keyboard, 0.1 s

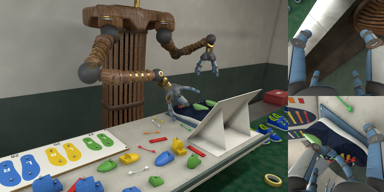R 292 455 1260, 72 69 11, -29 14 95, 5, tips 0 -12 163, 118 0 176, -1 12 163, -117 0 176. L 559 337 1800, 0 100 0, -79 0 -62, 195, tips 0 110 179, 110 0 179, 0 -110 179, -110 0 179. Base. Camera 557, 1 31 95, 100 -4 0

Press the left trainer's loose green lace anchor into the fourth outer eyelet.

R> f1 z5 thumb 0 -6 3 index 6 0 -4 middle 0 8 4 ring -6 0 -5
